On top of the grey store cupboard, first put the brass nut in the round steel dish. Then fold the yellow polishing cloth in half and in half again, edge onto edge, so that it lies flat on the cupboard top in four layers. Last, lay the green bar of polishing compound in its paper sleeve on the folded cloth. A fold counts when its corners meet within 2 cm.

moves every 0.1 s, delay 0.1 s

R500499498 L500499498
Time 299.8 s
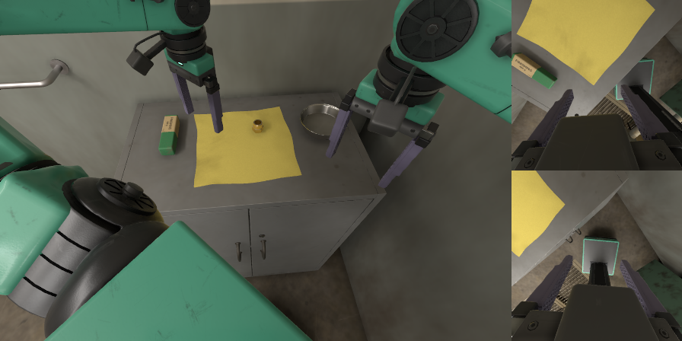C554 R538577308500600500577500436080e581535249 L470587347500600500577500436080e417518295

L500499499
L500501503501498500500e499505504
L499504510503495500500e497511508
L499508517504492500500e496519513
R500500499 L499512524505490499500e496526516
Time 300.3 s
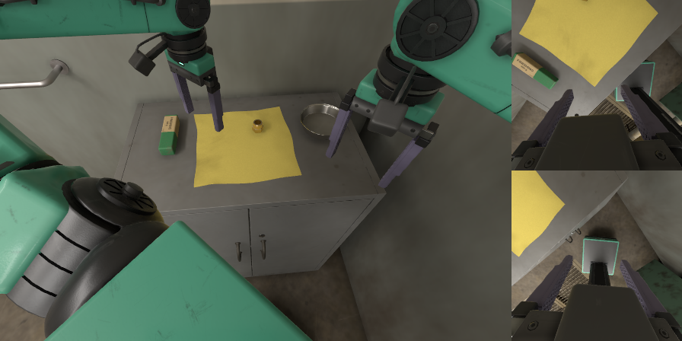C554 R538577308500600500577500436080e580535249 L470588350500600502580501440080e415523299

L501516529507487499500e498532519
L504520532508484499500e500536521
L508523533509482499500e504542523
L512526532510481499500e509546524
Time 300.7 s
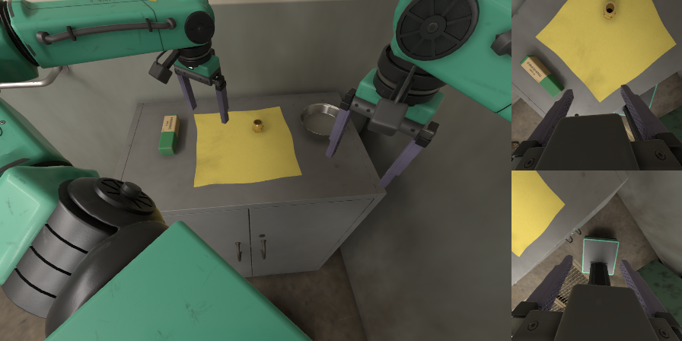C554 R538577308500600500577500436080e581535249 L471597364500599512591505459080e416539308

L518527531511481499500
L524526528512482499500
L529524523512483498500
L532520518513484498500e528540515
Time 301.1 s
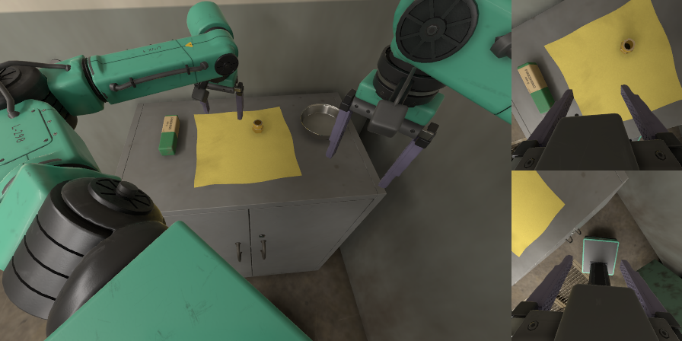C554 R538577307500600500577500436080e581535248 L480609377497597526599507486080e424559317

L534515514513485497500e528532512
L533510509512488496500
L530506505510491497500
L524503503508493497500
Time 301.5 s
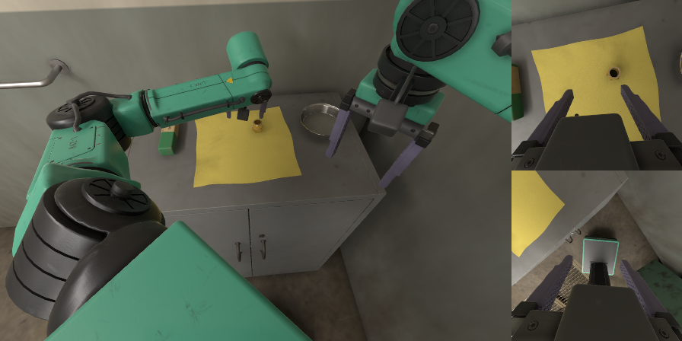C554 R538577307500600500577500436080e580535248 L493615383494591540600503508080e435571321

L517501501506495498500
L509500499
hold
hold
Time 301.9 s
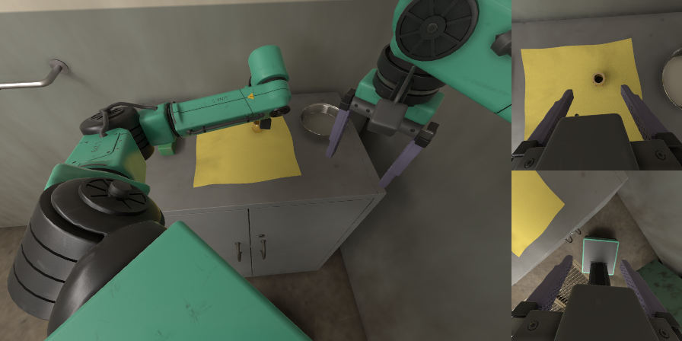C554 R538577307500600500577500436080e580535248 L500616384493589546599501514080e439574321

hold
hold
L500498498
L500498497
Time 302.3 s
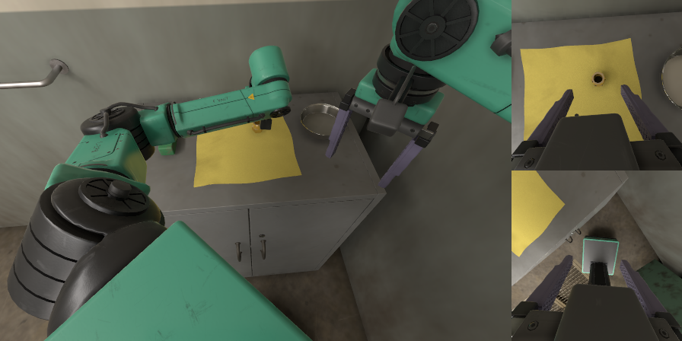C554 R538577307500600500577500436080e580535249 L500616384493588546599501514080e439574321

hold
hold
L499512504501502499486
L499526510501503499477
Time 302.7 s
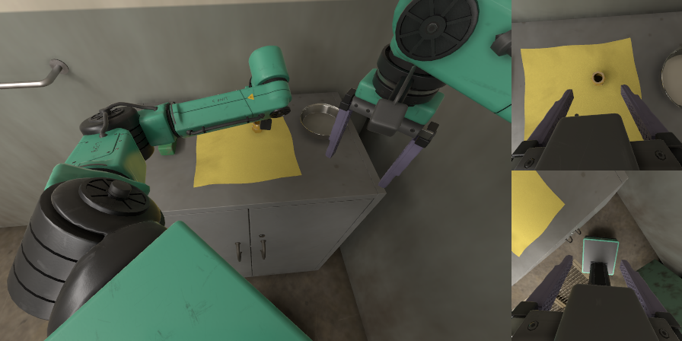C554 R538577307500600500577500436080e580535249 L500618384494588546599500513080e438574321

L499529512500503500500
L500527511500503500477
L500522510
L499518508
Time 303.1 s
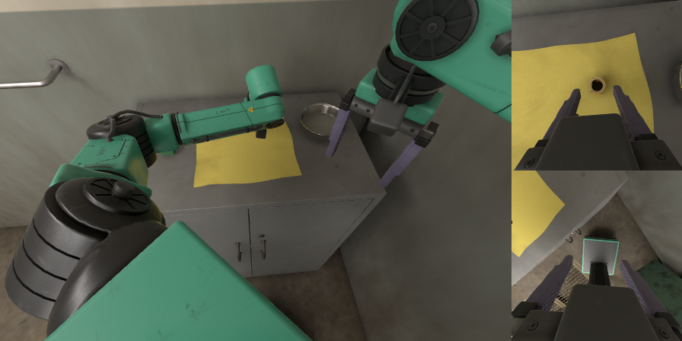C554 R538577307500600500577500436080e580535248 L500631390496589546600500509055e441578320

L499515507
L499513505500501500500
L499507503
hold
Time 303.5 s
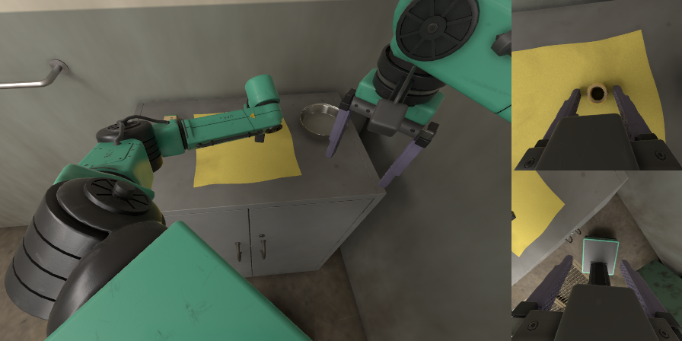C554 R538577307500600500577500436080e580535249 L499636393496589546600500508055e442580320

hold
L500500499501500500490
L500500499500500500490
L500500499500500500490
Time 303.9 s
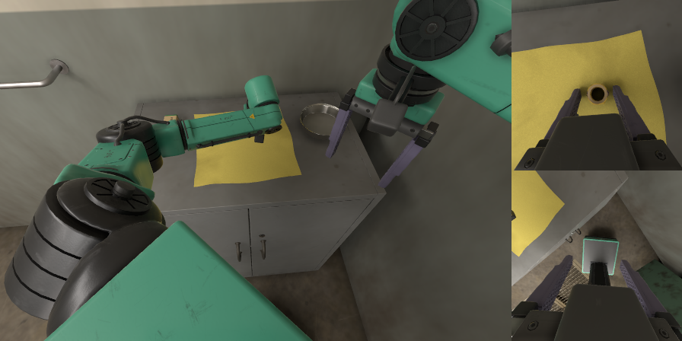C554 R538577308500600500577500436080e580535249 L499636393496588547600500508045e442580320

L500500499500500500490
L500500498500500500490
L500500498500500500490
L500500498500500500490
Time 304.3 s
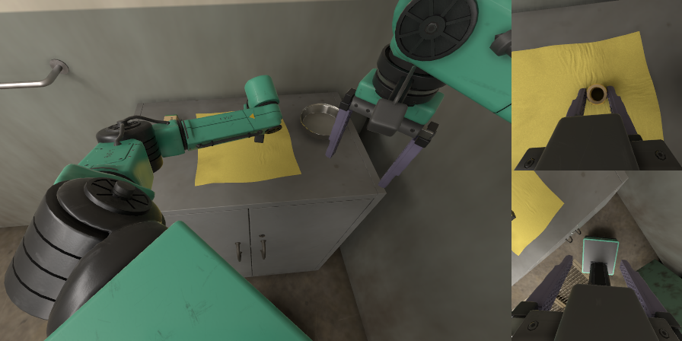C554 R538577308500600500577500436080e580535249 L499636393496588547600500508032e442580320

L500500499500500500490
L500500499500500500490
L500500498500500500490
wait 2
L501480499
L502459499
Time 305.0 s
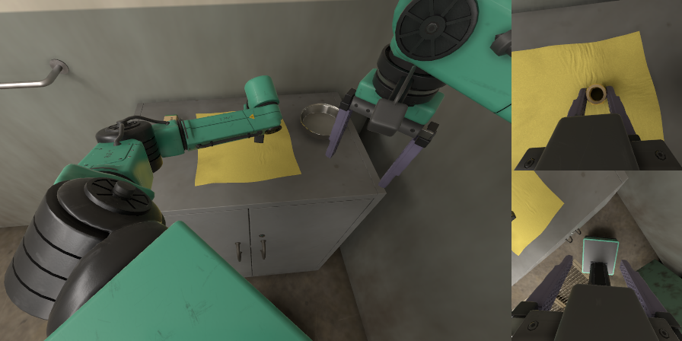C554 R538577308500600500577500436080e580535249 L499636393496588547600500508031e442579320

L509451499500503500500
L519456498500507500500
L532472499500512500500
L543489500500516500500
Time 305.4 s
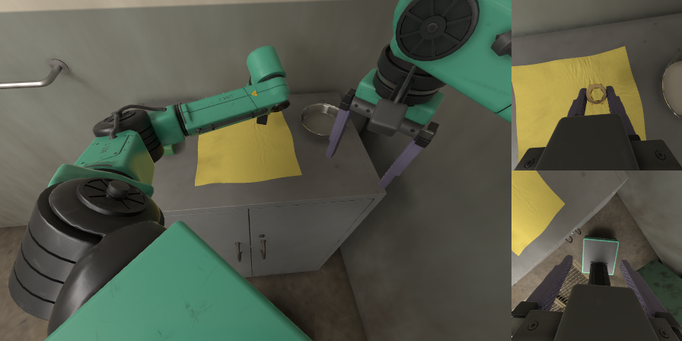C554 R538576307500600500577500436080e581535249 L505617393500588547600500500031e447576323

L547497500501517500500
L547499500501518500500
L546500499501518500500
L546500498500518499500
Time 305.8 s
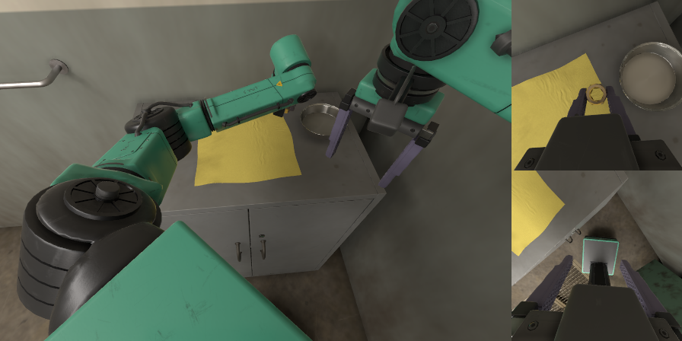C554 R538577307500600500577500436080e580535248 L525616394512589545597501474031e460577325

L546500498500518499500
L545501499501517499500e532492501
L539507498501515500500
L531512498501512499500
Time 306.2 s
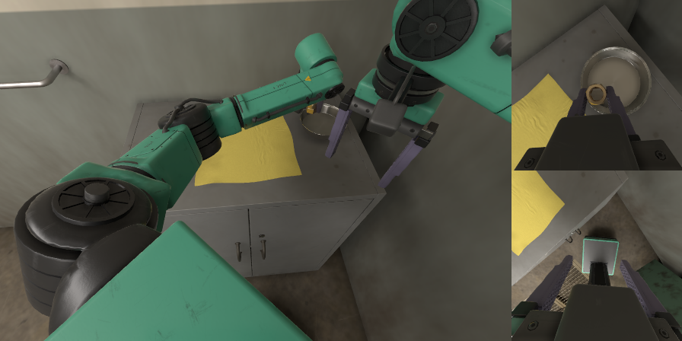C554 R538577307500600500577500436080e580535248 L545617394523589540587500450031e473574325

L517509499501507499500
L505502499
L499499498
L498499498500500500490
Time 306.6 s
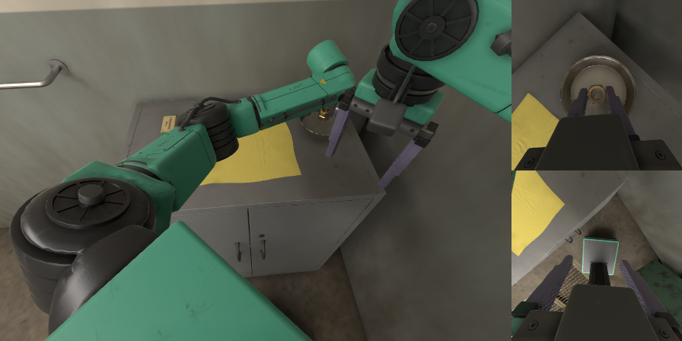C554 R538577307500600500577500436080e580535248 L552621394527588539582500442022e477574324

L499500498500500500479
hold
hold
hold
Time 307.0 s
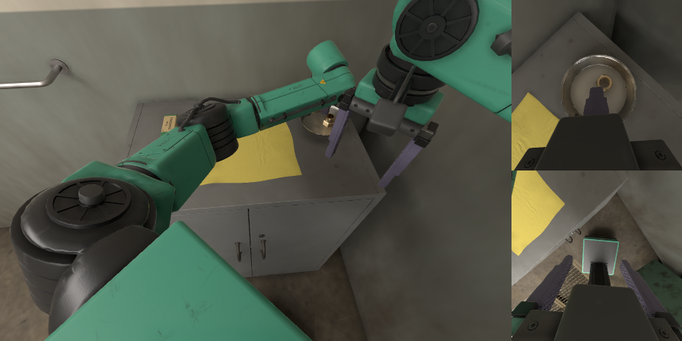C554 R538577307500600500577500436080e580535248 L552621394527588539582500442000e477574324

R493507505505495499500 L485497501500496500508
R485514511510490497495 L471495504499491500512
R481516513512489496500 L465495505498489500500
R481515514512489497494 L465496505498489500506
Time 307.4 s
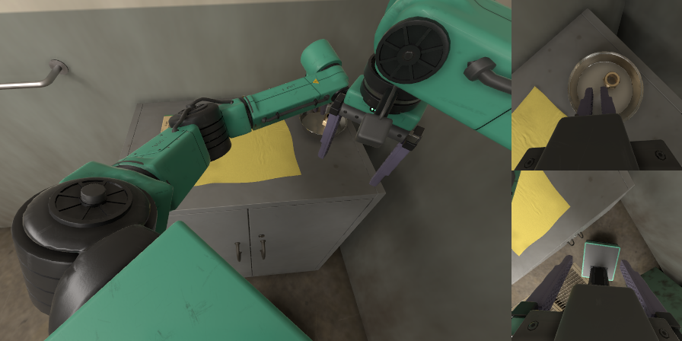C554 R534581311502600509583503444075e579537250 L544620395524589540586500450012e470575325

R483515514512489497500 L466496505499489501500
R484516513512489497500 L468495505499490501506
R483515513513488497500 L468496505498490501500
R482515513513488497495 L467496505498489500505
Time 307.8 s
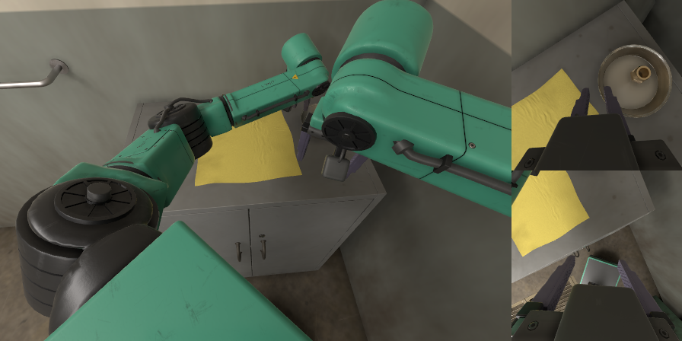C554 R526588318504596528591507460072e578540252 L529618398517590541593499464024e462575326

R482515513512489498500 L467495504499489500500
R482515513512489498497 L467495504499490501506
R482515513512489497500 L467496505498490501500
R482514513512489497500e495507504 L467495505498489500506e486494500
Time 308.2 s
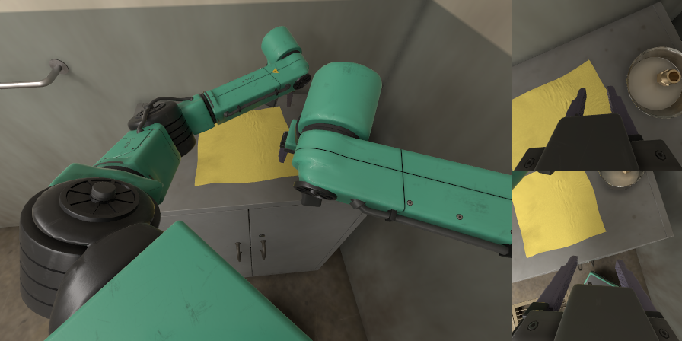C554 R518595324502589545597509478064e577545254 L514617401510591541598499480035e454574325

R482514513512489497500e496507504 L467496504498489501500e486493500
R482514512512488497495 L467496504499490501506
R482514512512488497500 L467495504499490501500
R480515513512489497500 L467495504499489500506
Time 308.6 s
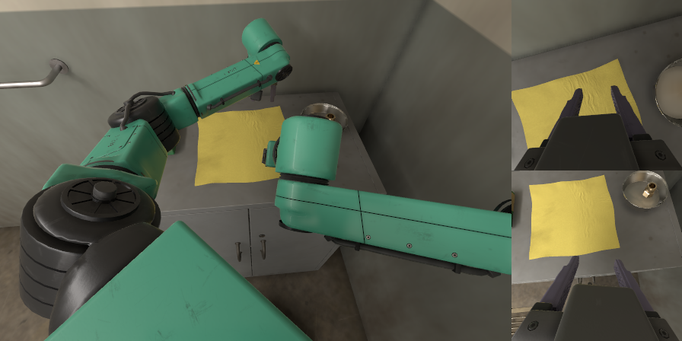C554 R510602330497580560600506497059e575549256 L500615404503592540600499496047e448572325

R477519513512489498500 L467495504498489500500
R473522513512490498497 L468497504498490501503
R472524511509493498500e480517510 L474503503499492501500
R473524508505495499500e477516510 L481509502499494500500
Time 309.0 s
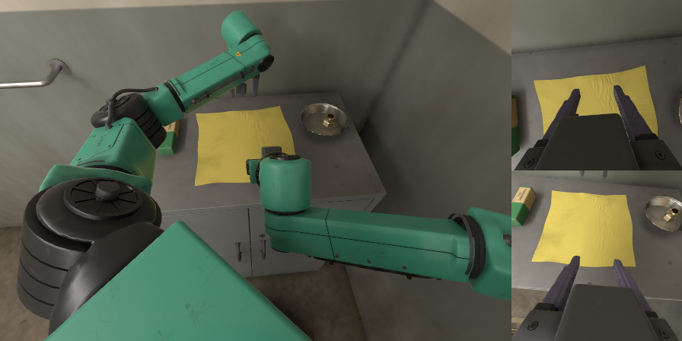C554 R499611337490569572599501513056e568556260 L486614406496593538599500511056e443570324

R483514504 L489507500500496500500
R495504501
hold
R502498498
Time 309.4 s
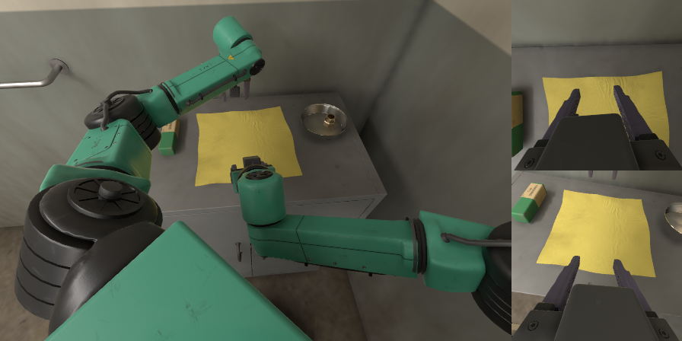C554 R493617339488567573599500516056e564560261 L482618406494593537599500516056e443571324

hold
hold
hold
hold
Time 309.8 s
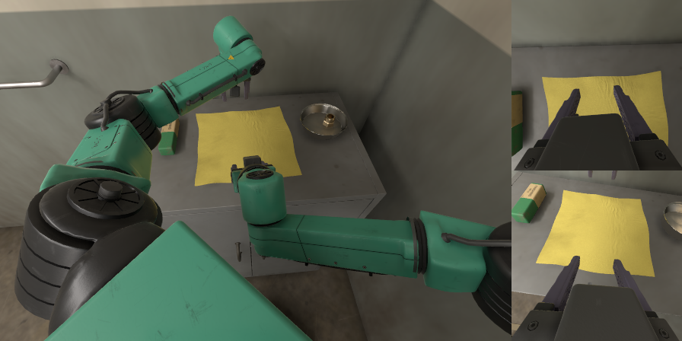C554 R493616339488567573599500516056e564560261 L482617407494593537599500516056e442571324

hold
R501511505 L502511504501501500500
R500524512500502500500 L503524509502501500500
R499528515 L503529511502501501500
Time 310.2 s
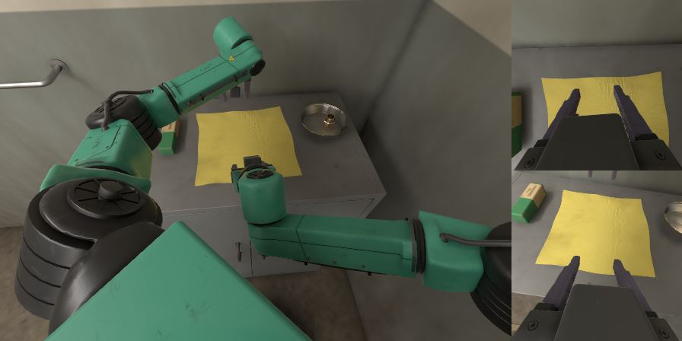C554 R493620341489567573599500515056e561563262 L482621409495592538599500515056e445573324

R499527513501501500500 L503528510502501501500
R499524509501501500500e488524497 L502524506502501500500
R499520504e490526495 L501519502
R500516501e493521494 L501515499
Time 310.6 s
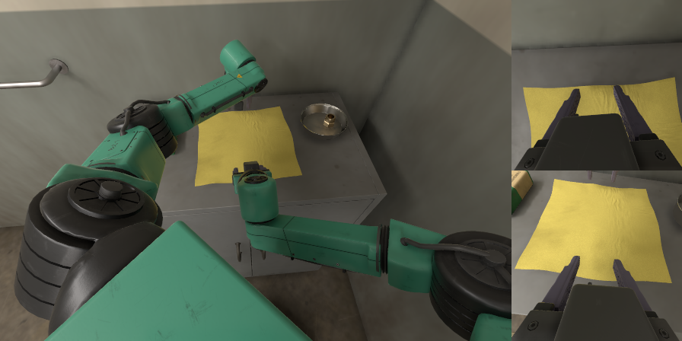C554 R493632346490567573599500513056e556572260 L483633412494592540599500514056e449576323

R500513499e494515495 L501512498
R501508498 L500506499
hold
hold
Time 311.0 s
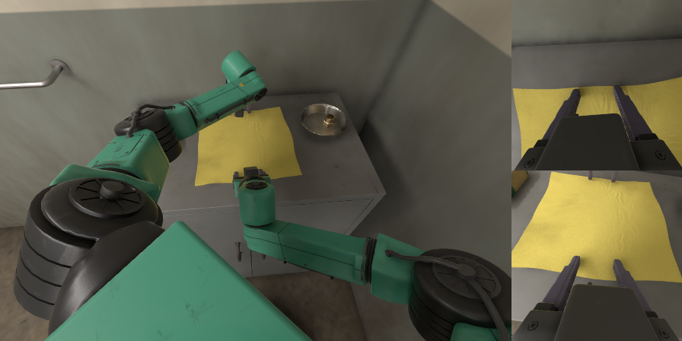C554 R493636348490566574599500513056e555577260 L484637414494591541599500514056e451577325

R500504500
R500503500 L500503499
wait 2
R501503500499501500492 L500503499499500500492
hold
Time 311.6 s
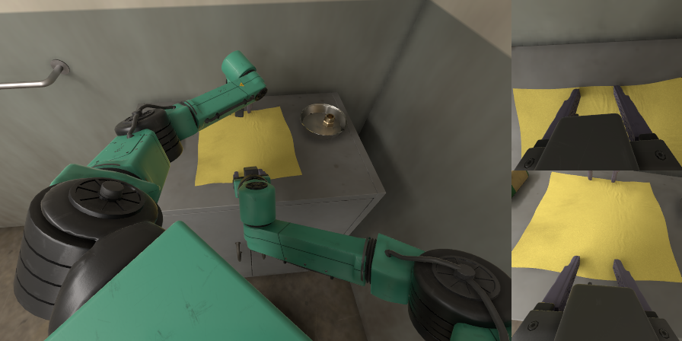C554 R493636348490566574599500513056e555577260 L484636414494591541599500514056e451577325

R500503500499500500492
L499503499500500500492
R500503499499500500492
L500503499499500500492
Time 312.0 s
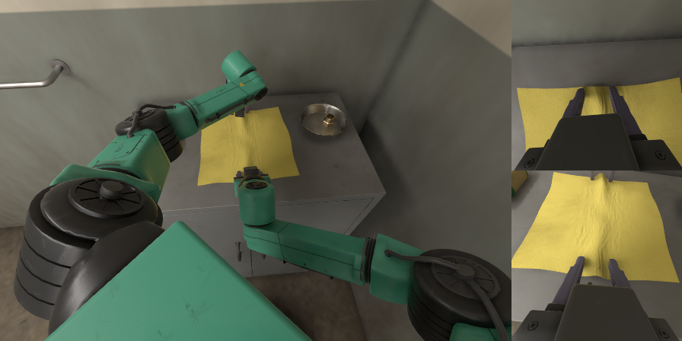C554 R493636348490566574599500513033e555577260 L484636414494591541599500514041e451577325

R500503500499500500492
L500503499499500500492
R501503499499500500492
L500503499500500500492
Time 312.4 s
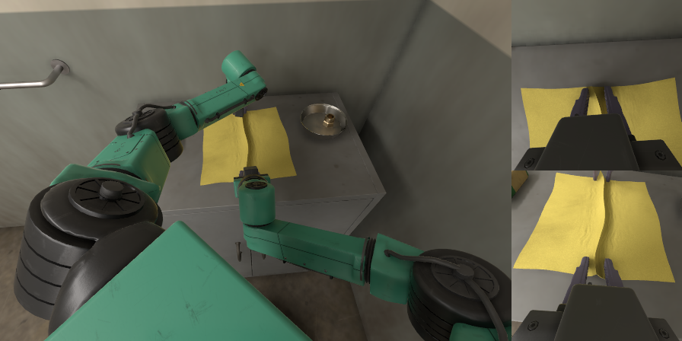C554 R493636348490566574599500513018e555577260 L484636414494591541599500514025e451577325

R501503499499500500492
L499503499499500500492
R501503499499501500497
L500503499500500500497
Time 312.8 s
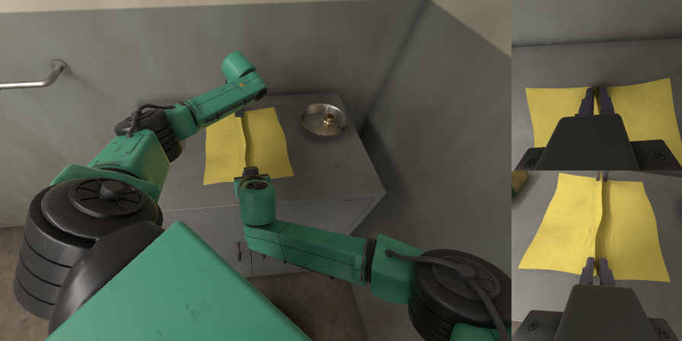C554 R493636348490566574599500513004e555577260 L484636414494591541599500514009e451577325

R501503499499500500497
L500503499499500500497
hold
hold
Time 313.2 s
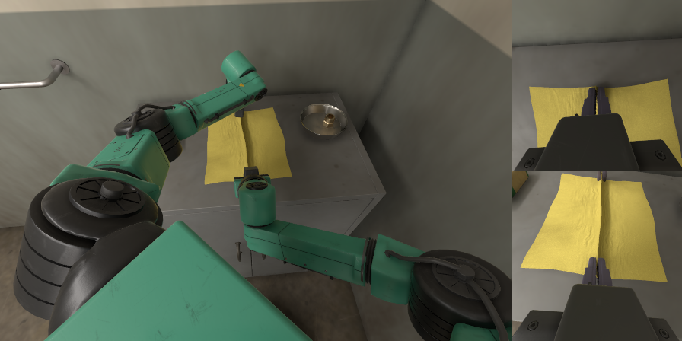C554 R493636348490566575599500513002e555577260 L484636414494591541599500514002e451577324

hold
hold
R502487499499499499500 L499487499500499499500
R504470500 L499470499500498499500
R505461499499498499500e512478505 L499460498500498499500
